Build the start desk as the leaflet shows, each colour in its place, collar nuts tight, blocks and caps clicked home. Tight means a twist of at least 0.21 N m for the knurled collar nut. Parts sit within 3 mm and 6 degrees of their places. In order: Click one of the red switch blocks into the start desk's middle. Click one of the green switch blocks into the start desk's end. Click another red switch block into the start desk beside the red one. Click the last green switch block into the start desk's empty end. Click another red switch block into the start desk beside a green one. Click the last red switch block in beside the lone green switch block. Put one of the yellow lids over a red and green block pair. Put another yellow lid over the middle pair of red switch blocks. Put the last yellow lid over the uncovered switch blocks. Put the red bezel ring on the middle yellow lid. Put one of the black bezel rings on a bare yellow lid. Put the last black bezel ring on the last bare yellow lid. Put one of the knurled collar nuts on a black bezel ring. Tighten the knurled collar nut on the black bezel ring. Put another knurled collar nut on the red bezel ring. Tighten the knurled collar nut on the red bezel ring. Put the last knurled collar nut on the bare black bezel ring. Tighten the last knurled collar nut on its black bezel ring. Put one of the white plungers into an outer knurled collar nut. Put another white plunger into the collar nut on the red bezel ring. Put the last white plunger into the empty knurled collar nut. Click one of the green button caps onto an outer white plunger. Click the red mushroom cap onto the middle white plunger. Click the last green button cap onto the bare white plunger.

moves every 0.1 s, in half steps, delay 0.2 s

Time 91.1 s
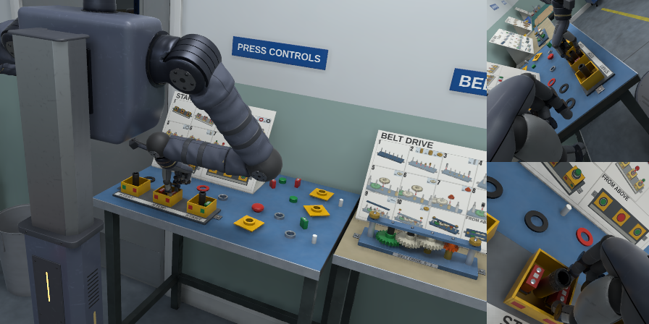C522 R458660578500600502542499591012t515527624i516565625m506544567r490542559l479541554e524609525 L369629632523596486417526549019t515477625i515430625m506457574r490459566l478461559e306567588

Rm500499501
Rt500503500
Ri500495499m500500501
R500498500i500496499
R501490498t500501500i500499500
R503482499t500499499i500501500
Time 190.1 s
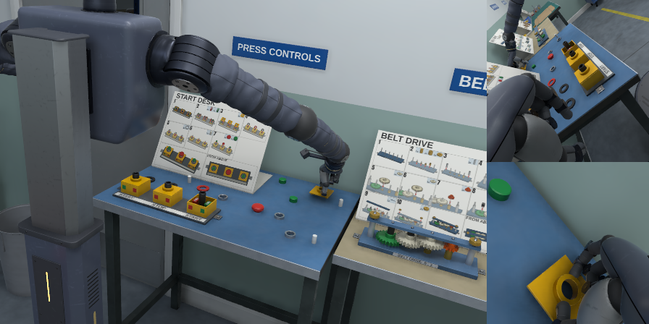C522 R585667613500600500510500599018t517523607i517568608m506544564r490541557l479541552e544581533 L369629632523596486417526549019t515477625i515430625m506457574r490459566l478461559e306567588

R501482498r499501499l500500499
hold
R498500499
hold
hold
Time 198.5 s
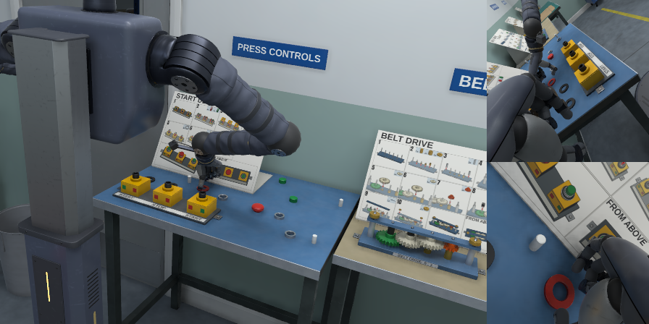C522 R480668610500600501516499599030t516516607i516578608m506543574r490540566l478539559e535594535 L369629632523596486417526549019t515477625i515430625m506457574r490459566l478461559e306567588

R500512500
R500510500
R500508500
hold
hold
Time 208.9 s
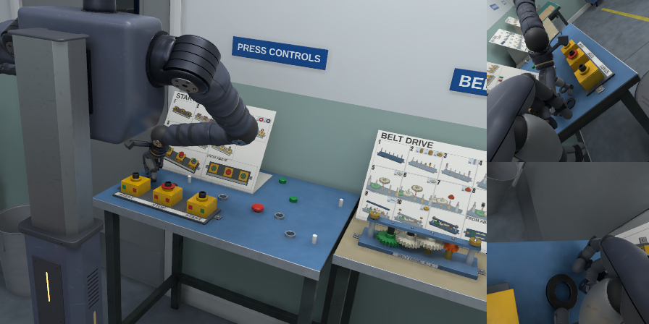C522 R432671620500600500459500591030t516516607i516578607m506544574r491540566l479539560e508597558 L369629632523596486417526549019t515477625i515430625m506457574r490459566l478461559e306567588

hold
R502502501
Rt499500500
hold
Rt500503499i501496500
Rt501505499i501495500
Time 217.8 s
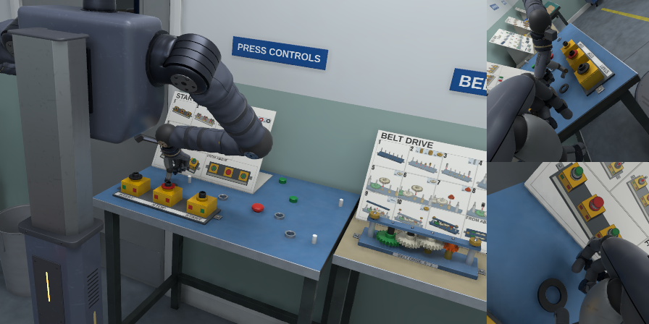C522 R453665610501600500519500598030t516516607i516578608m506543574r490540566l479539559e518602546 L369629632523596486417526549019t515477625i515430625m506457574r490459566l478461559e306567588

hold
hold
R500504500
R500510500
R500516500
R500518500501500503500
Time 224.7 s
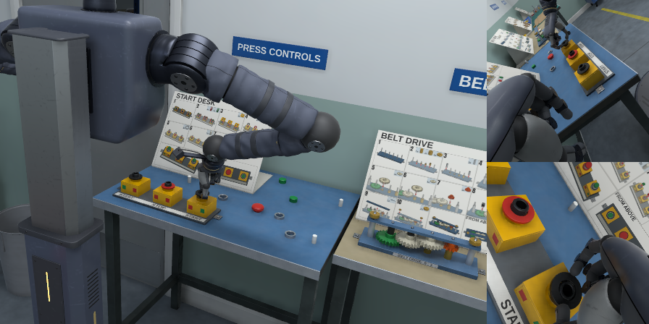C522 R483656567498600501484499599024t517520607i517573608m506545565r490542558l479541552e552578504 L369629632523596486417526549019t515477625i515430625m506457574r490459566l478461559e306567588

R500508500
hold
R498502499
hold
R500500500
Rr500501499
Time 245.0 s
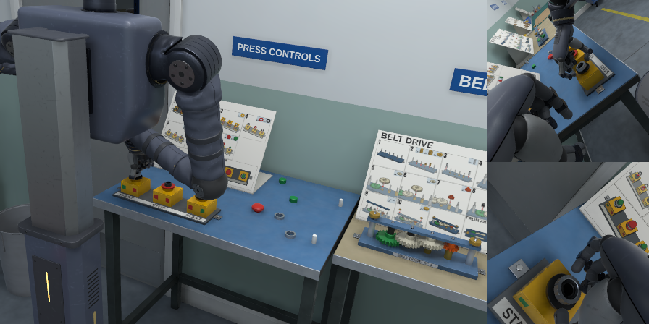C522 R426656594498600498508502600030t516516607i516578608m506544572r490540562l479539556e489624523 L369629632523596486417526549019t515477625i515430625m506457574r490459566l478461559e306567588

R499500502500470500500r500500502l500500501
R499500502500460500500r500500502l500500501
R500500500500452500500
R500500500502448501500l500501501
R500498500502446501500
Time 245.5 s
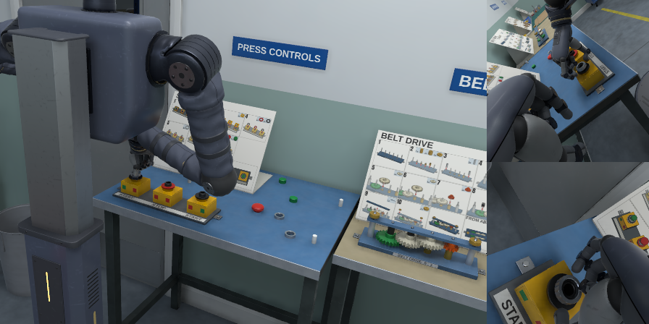C522 R426656594499600498485502599030t516516607i516578608m506544574r490540565l479538559e496621526 L369629632523596486417526549019t515477625i515430625m506457574r490459566l478461559e306567588

R500498500502446501500
R499500502500446500500e546464541
R499500502500446500500
R499500502501446503500
R500500500501446503500
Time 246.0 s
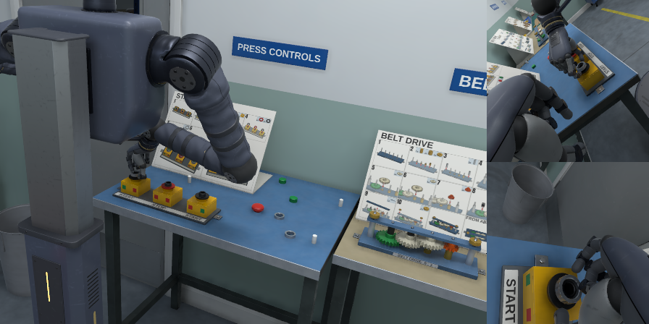C522 R426656594500600499439501579030t516516607i516578608m506544574r490540566l479539560e509614534 L369629632523596486417526549019t515477625i515430625m506457574r490459566l478461559e306567588

R500500500500446500500
R500502500500446500500
R500500500499446502500
R500500500499446502500
R498500499499446502500
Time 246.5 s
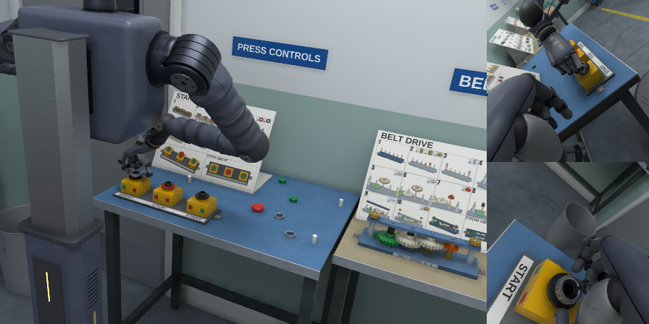C522 R426656594501600500408500538030t516516607i516578608m506544574r490540566l479539560e516603546 L369629632523596486417526549019t515477625i515430625m506457574r490459566l478461559e306567588

R498498499499444502500
R498498499500444500500
R498498499500446500500
R500500500500446500500
R500500500500446500500
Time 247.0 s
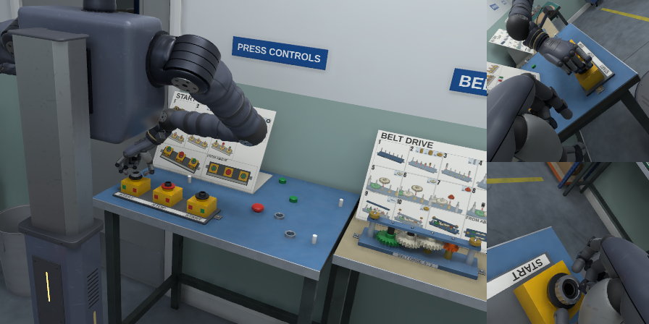C522 R426656594500600500401500487030t516516607i516578608m506544574r490540566l479539560e513596557 L369629632523596486417526549019t515477625i515430625m506457574r490459566l478461559e306567588

R498500499500446500500
R498500499500446500500
R498500499500446500500
R498500499500446500500
R501500498500446500500e453480529
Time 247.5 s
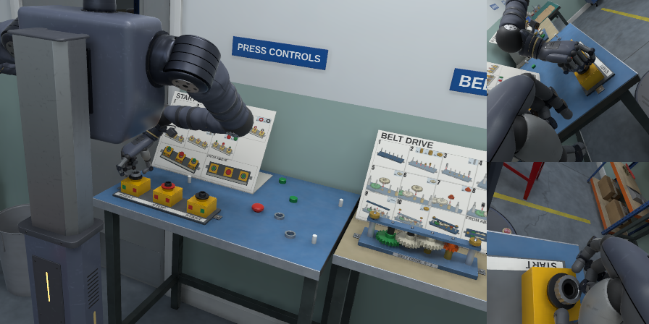C522 R425656594499600500420500439030t516516607i516578608m506544574r490540566l479539560e503593565 L369629632523596486417526549019t515477625i515430625m506457574r490459566l478461559e306567588

R501500498500446500500
R498500499501446498500
R498500499501450498500
R500500500500456500500
R501500498500466500500
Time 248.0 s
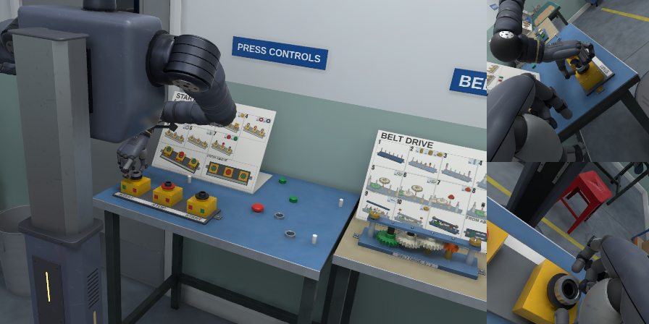C522 R425656594499600500461500408030t516516607i516578608m506544574r490540566l479539560e490588571 L369629632523596486417526549019t515477625i515430625m506457574r490459566l478461559e306567588

R501498498500476500500e479506500
R503498499499486497500
hold
R500500500
R500500500500500500500
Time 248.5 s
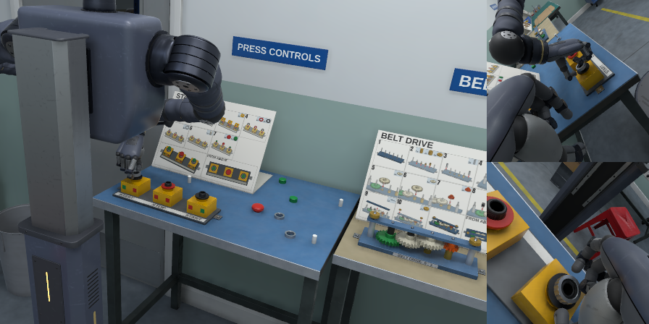C522 R425656593500600499489499401030t516516607i516578608m506544574r490540566l479539560e483588573 L369629632523596486417526549019t515477625i515430625m506457574r490459566l478461559e306567588

hold
hold
R500502500
R500504500
hold
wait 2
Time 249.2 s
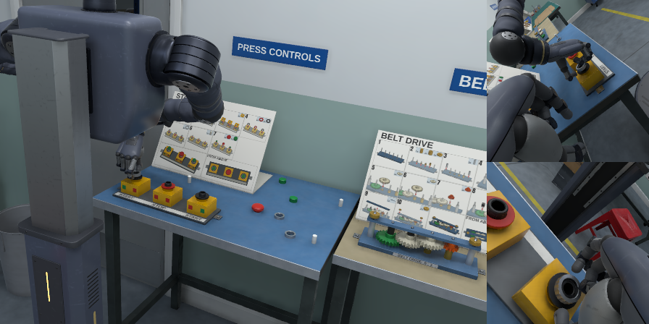C522 R425657594500600499490499401030t516516607i516578608m506544574r490540566l479539560e483588573 L369629632523596486417526549019t515477625i515430625m506457574r490459566l478461559e306567588

Rt500504499i500496500
hold
Rt501504500i501495500
Rt501504500i501495500
Ri501495500
Rt500503500i500495500
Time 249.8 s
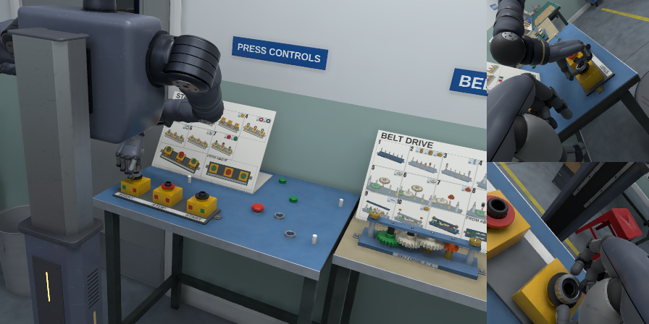C522 R425657594500600499490499401024t516520607i517573608m506544574r490540566l479539560e483588573 L369629632523596486417526549019t515477625i515430625m506457574r490459566l478461559e306567588

Ri500495500
Rt500503500i500497500
Ri500500499
Rt500503499i501496498l500500499
Rt501506497i502491496m500500497r500500497l500500497
Rt501509496i502488495l501500497
Rm500500497r500500497
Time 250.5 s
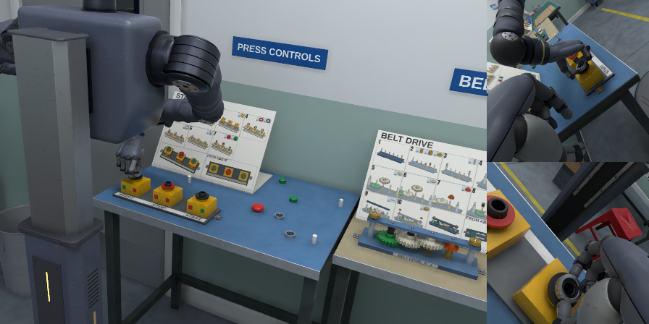C522 R425657594500600499490499401016t517524607i517568608m506544574r490540566l478539559e483588573 L369629632523596486417526549019t515477625i515430625m506457574r490459566l478461559e306567588

Rt501510497i502488496m500500497r500500497l501501498
Rm500500497l500500498
Rm500500497r500500497l500500498
Ri502488495m500500497r500501497l500500498
R501500498502504501500
R501500498502512501500m500500497r500501498l500501498
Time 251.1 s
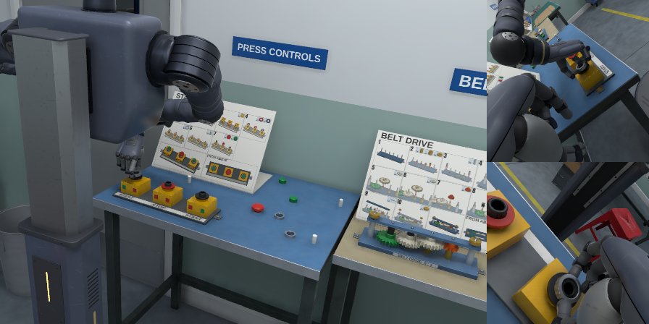C522 R425657594500600499490499401015t517525607i518566608m506544568r490540560l479540555e483588573 L369629632523596486417526549019t515477625i515430625m506457574r490459566l478461559e306567588

R500500500500520500500
R500500500500528500500
R502500501500534500500t501510496m500501498r500501498l500501499
R503500499499536502500
R500500500499536502500
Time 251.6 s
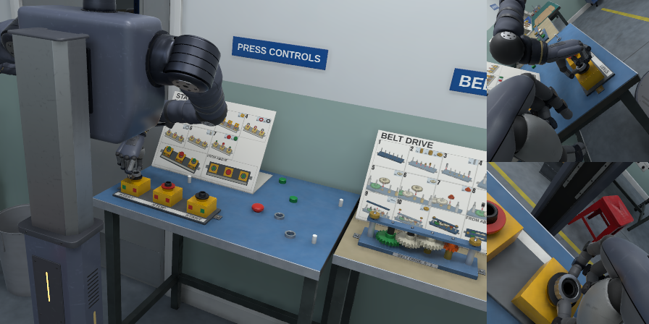C522 R425657594500600500475500403015t517525607i518566608m506544564r490541558l478541552e486589572 L369629632523596486417526549019t515477625i515430625m506457574r490459566l478461559e306567588

R500500500500536500500r499502499l500500499
R500500500500536500500
R500500500500534500500
R500500500502534501500
R501500498502536501500
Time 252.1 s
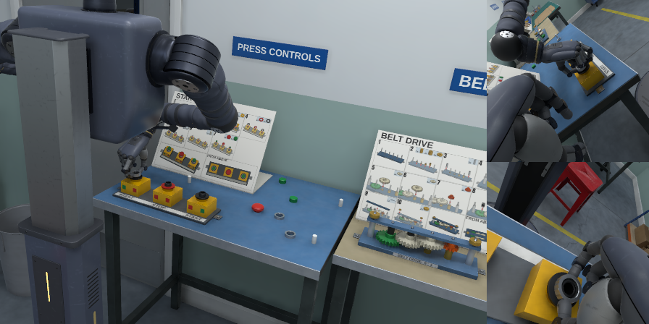C522 R425657594500600499444499417015t517525607i518566608m506545562r490543555l478542551e494593568 L369629632523596486417526549019t515477625i515430625m506457574r490459566l478461559e306567588

R503500499500536500500
R500500500500536500500e529506484
R500500500500534500500
R501500498500534500500
R501500498500536500500
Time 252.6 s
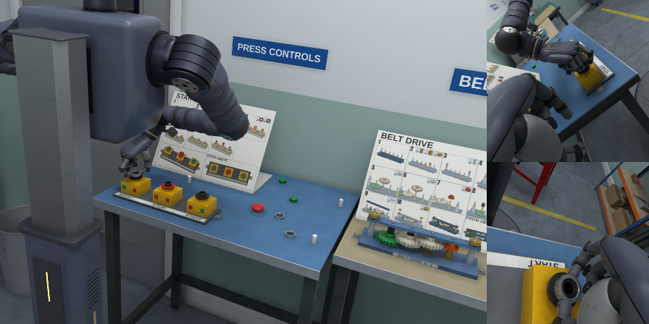C522 R425657594500600500420500441015t517525607i518566608m506545562r489543555l478542551e502596563 L369629632523596486417526549019t515477625i515430625m506457574r490459566l478461559e306567588

R500500500502536501500
R500500500502534501500
R501500498500534500500
R500500500500536500500
R500500500500536500500
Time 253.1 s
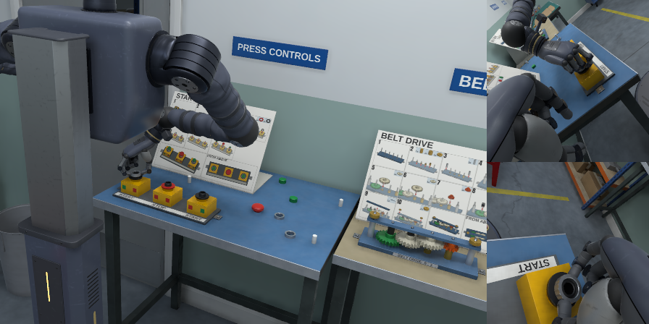C522 R425657594499600500405499470015t517525607i518566608m506545562r489543555l478542551e509598557 L369629632523596486417526549019t515477625i515430625m506457574r490459566l478461559e306567588

R500500500500536500500
R501500498500536500500
R501500498502534501500
R501500498500534500500e511508479
R500500500501536498500
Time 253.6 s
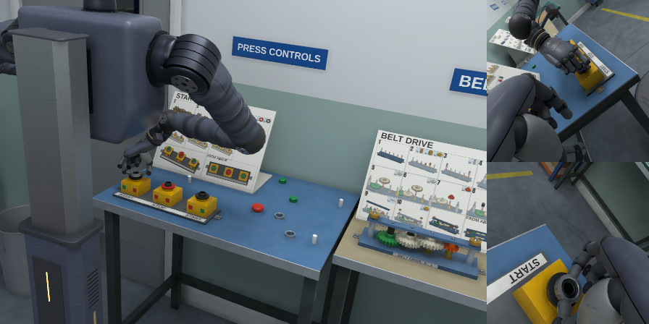C522 R426657594499600500400499504015t517525607i518566608m506545562r489543555l478542551e514601550 L369629632523596486417526549019t515477625i515430625m506457574r490459566l478461559e306567588

R501500498501536498500
R501500498500536500500
R500500500500536500500
R501500498500534500500
R501500498501534498500
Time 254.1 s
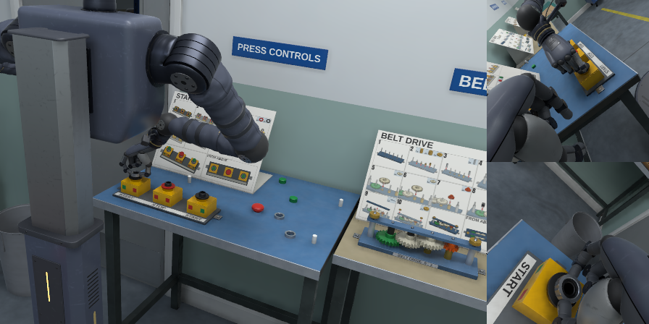C522 R426657594499600500407499537015t516525607i518566608m506545562r489543555l478542551e515605544 L369629632523596486417526549019t515477625i515430625m506457574r490459566l478461559e306567588

R501500498501536498500
R501500498500536500500
R501500498500536500500t503510496
R501500498501536498500
R501500498501536498500
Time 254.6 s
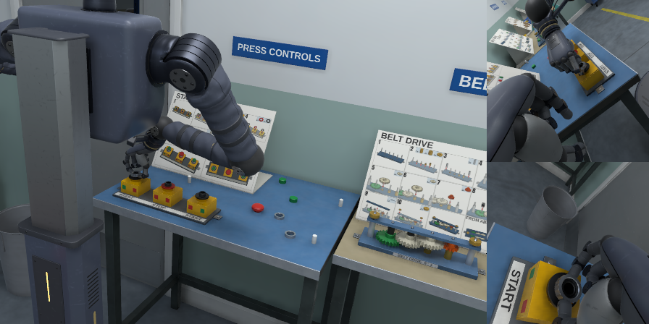C522 R426657594499600500425499566015t516526607i518566608m506545562r489543555l478542551e512611535 L369629632523596486417526549019t515477625i515430625m506457574r490459566l478461559e306567588

R501500498501534498500
R499500497499534497500
R499500497498536499500
R498500499500536500500e466518482
R498500499501536498500
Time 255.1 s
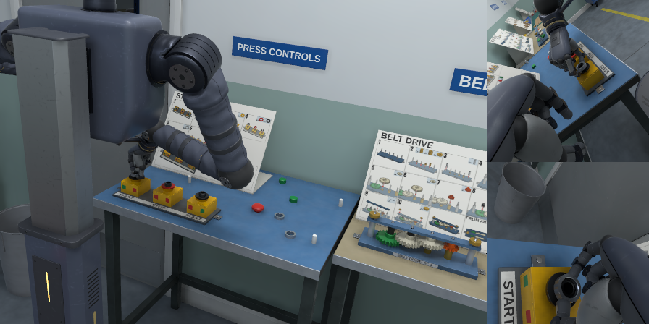C522 R426657594500600500451499587015t518525607i518566608m506545562r489543555l478542551e505618527 L369629632523596486417526549019t515477625i515430625m506457574r490459566l478461559e306567588

R498500499501534498500
R498500499498534499500
R498500499498536499500
R498500499501536498500
R498500499501532498500
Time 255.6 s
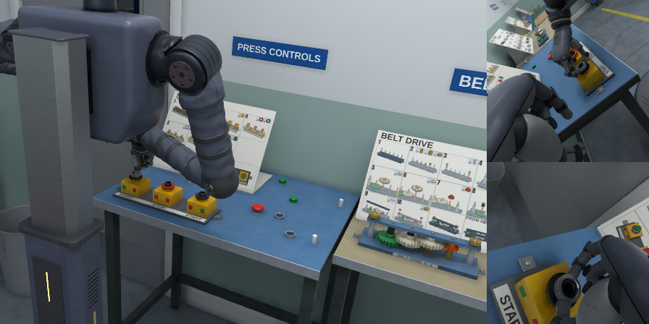C522 R427657594499600500482499598015t518525607i518566608m506545562r489543555l478542551e495622522 L370629632523596486417526549019t515477625i515430625m506457574r490459566l478461559e306567588

R498500499499524497500
R498500499498514499500
R498500499498506499500
hold
hold
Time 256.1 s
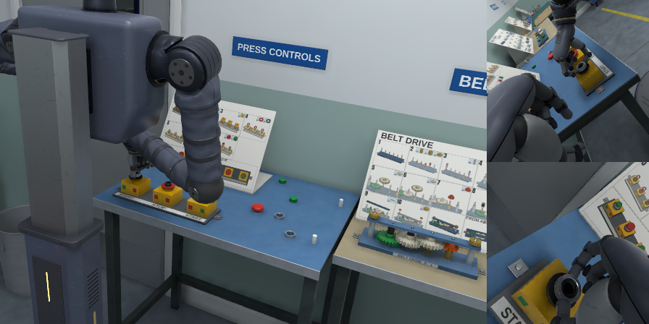C522 R426657593499600501508499600015t518525607i518566608m506545562r489543555l478542551e487625519 L369629632523596486417526549019t515477625i515430625m506457574r490459566l478461559e306567588

Rt500505498i500494498
Rt500499500i500499500
Rt500498500i500501500
Rt500497500i500502500
Rt500496500i500503499
R500500500t499493500i499508499m500499503r500499502l500499501
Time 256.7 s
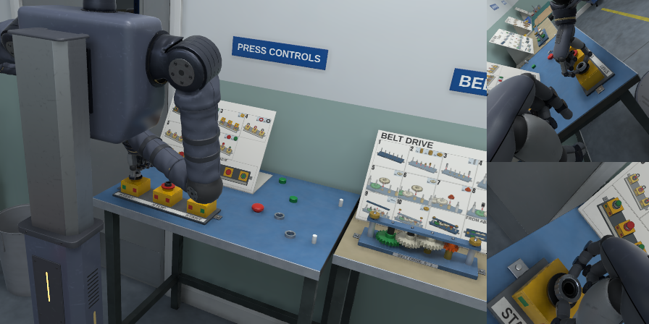C522 R426657593500600500509500600018t518524607i517568609m506545562r489543555l478542551e486625519 L369629632523596486417526549019t515477625i515430625m506457574r490459566l478461559e306567588

Rt498494500i499509499m500499507r501497504l501498505
Rm500498507r500499504l501499504
Rm500500506r500497504l501498504
Rm500500505r500499506l501499504
R500500500500496500500l500500504
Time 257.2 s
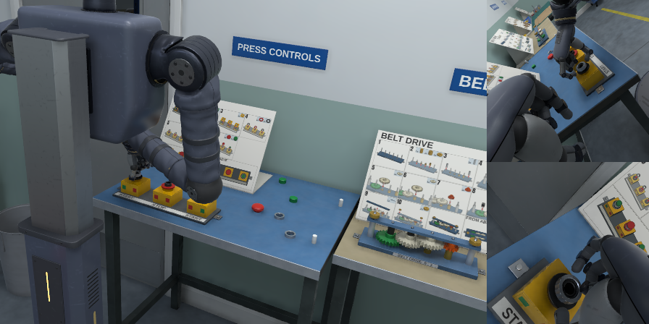C522 R426657593500600500508500600029t516516607i516578607m506543569r490541560l478540555e486625519 L369629632523596486417526549019t515477625i515430625m506457574r490459566l478461559e306567588

R500500500500488500500
R500500500500478500500i500499500m500500501r500500502e530494511
R500498500500468500500
R502498501500458500500
R502500501500448500500
